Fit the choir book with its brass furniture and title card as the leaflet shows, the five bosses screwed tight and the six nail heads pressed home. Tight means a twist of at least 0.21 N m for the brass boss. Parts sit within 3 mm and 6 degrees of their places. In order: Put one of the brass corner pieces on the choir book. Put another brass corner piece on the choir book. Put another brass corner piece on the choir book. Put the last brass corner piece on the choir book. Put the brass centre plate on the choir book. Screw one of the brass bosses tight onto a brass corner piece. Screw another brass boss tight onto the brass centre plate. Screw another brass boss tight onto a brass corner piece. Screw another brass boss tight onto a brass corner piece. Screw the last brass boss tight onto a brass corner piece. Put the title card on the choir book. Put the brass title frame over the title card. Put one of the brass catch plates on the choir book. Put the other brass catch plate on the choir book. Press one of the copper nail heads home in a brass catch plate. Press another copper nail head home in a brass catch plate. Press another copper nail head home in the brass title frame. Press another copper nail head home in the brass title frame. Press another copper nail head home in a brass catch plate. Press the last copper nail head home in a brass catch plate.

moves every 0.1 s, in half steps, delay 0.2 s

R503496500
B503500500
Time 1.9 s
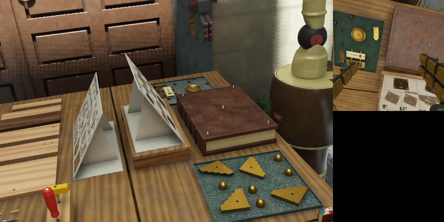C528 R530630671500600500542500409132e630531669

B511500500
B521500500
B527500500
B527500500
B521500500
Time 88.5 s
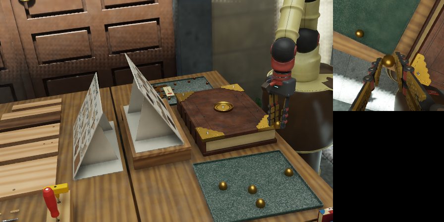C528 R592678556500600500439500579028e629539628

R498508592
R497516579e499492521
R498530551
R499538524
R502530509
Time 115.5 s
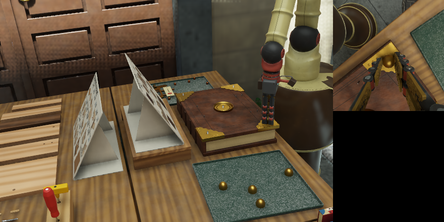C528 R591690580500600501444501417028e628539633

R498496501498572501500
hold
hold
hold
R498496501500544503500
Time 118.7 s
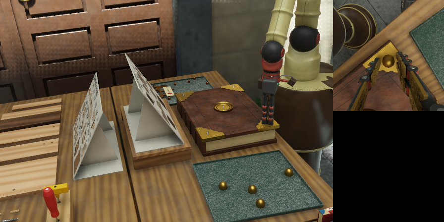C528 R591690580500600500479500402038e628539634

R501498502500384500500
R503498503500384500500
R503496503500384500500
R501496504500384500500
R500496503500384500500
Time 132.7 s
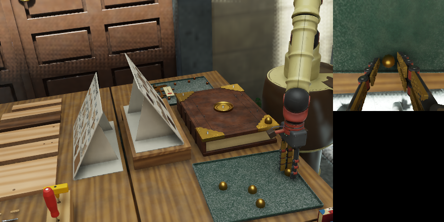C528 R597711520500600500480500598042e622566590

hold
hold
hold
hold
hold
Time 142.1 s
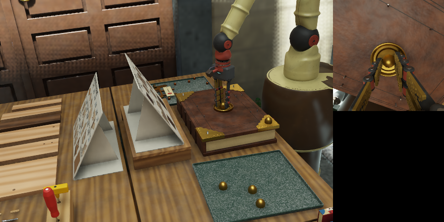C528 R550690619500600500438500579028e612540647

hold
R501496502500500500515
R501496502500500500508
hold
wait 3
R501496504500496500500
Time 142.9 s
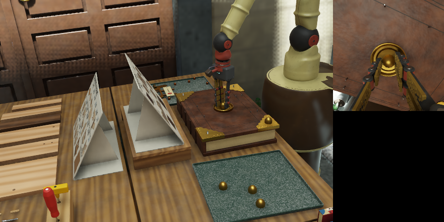C528 R550690619500600500439500579036e612540647

R501492502500484500500
R501488502500466500500
R501490502500432500500
R500496503500402500500
R500498503498386501500
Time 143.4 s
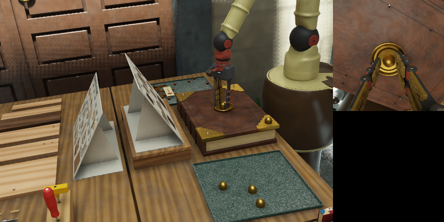C528 R550689619500600500427500568036e612540647

R501498502498382501500
R503496503500382500500
R503498503500382500500
R501498502500384500500
R501498502500384500500
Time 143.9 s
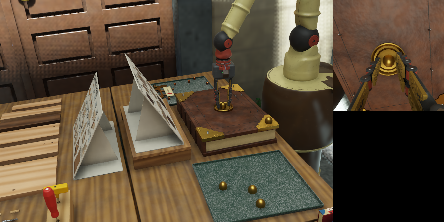C528 R550689619500600500403500475036e613540647

R501496502500382500500
R501496504500382500500
R501496504500384500500
R503496503500384500500
R501496502500382500500
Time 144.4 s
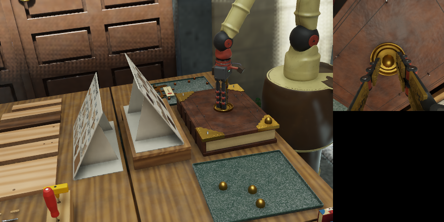C528 R550689619500600500472500404036e613540647

R500498503500382500500
R500498503500382500500
R501498504500384500500
R501496502500384500500
R501496502500382500500
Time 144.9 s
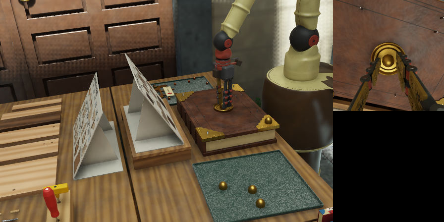C528 R550689619500600500568500427036e613540647

R501498502500382500500
R503498503500382500500
R503498503500384500500
R500496503500384500500
R500496503498382501500
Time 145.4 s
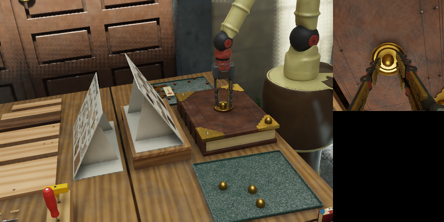C528 R550689619500600500598500521036e613540647

R500498503498388501500
R501500502500414500500
R501504502500444500500
R501502502500472500500
hold
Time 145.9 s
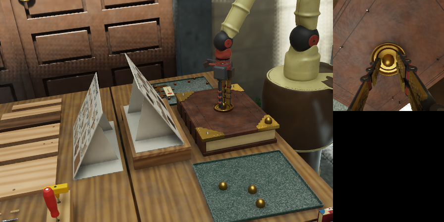C528 R550689619500600500545500589036e612540647

hold
R503498503500500500481
hold
hold
hold
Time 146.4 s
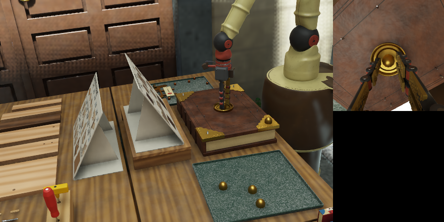C528 R550690619500600500538500593036e612540647

hold
hold
hold
hold
R503496503500508500500
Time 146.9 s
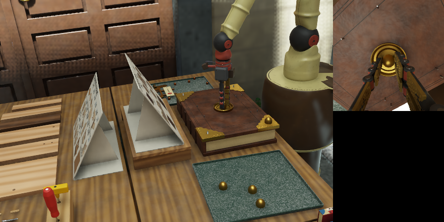C528 R550690619500600500538500593029e612540647

R503496503500546500500
R503496503500586500500
R503496503500610500500
R504498502499614498500
R504498502499616498500
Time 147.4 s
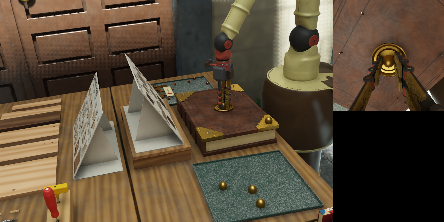C528 R550690619500600500577500564028e612540647

R504498502500616500500
R504498502500616500500
R504498502500614500500
R504498502497614500500
R504498502497616500500
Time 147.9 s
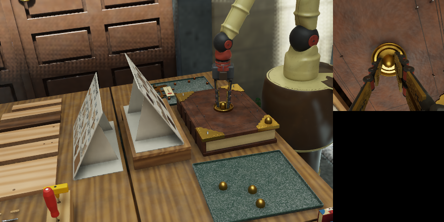C528 R550690619500600500595500469028e612540647

R504498502500616500500
R504498502500616500500
R504498502499616498500
R504498502499616498500
R503498500499616498500
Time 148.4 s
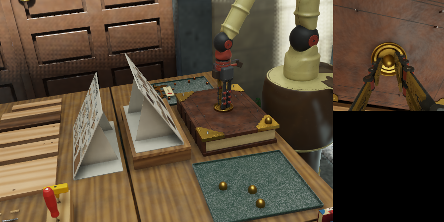C528 R550690620499600500524500403028e612540647

R503498500500616500500
R503498500498614501500
R503498500498614501500
R501498502500616500500
R501498502499616498500
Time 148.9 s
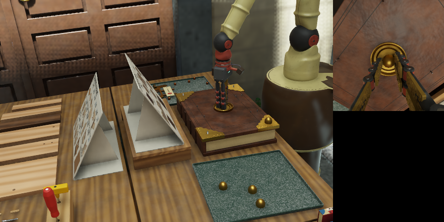C528 R550690620499600501431500427028e612540647

R501498502498616501500
R501498502500614500500
R501498502500614500500
R503498503500614500500
R503498503500614500500
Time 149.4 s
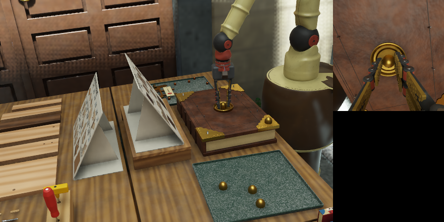C528 R550690619500600500404500530028e612540647

R503498503500608500500
R503498503500570500500
R503498503500528500500
hold
hold
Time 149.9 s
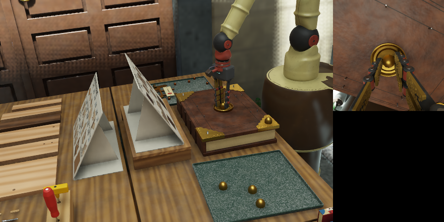C528 R550690619500600500439500579028e612540647

hold
R503498503500500500515
R503498503500500500508
hold
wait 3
R500496503500496500500
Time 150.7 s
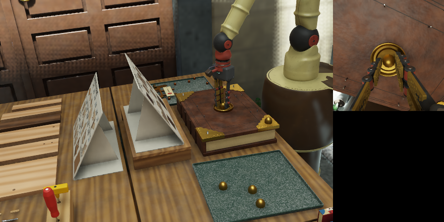C528 R550690619500600500439500580036e612540647

R500492503500484500500
R501490502500466500500
R501492502500432500500
R501494502500402500500
R500496503498386501500
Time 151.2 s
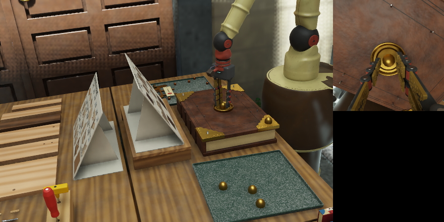C528 R550689619500600501416500554036e612540647

R500496503498382501500
R501498502500382500500
R501498502500382500500
R501498502500384500500
R503496503500384500500
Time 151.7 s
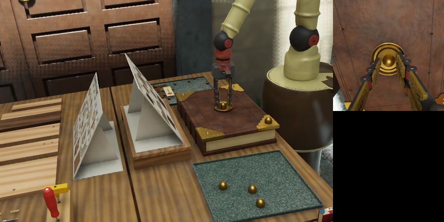C528 R550689619500600500406500465036e612540647

R503496503500382500500
R503496503500382500500
R501498502500382500500
R501498502500384500500
R500498503500384500500
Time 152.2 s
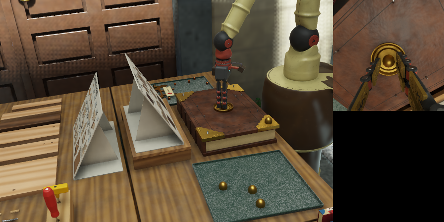C528 R550689619500600500492500400036e613540647

R500496503500382500500
R501496502500382500500
R501496502500382500500
R501498502500384500500
R500498503500384500500
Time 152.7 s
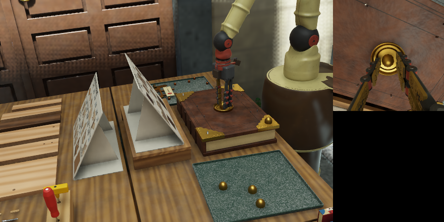C528 R550689619500600500582500442036e613540647

R501498502500382500500
R501496502500382500500
R503496503500382500500
R501496504498384501500
R501498504498384501500
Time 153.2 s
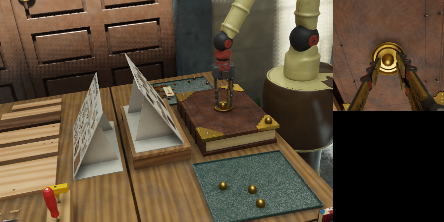C528 R550689619501600500592499540036e612540647

R500498503500388500500
R501502502500412500500
R501504502500444500500
R503504503500472500500
hold
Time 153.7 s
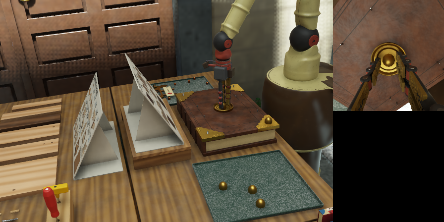C528 R550690619500600500540500592036e612540647

hold
hold
R500496503
R500496503500500500482
hold
hold
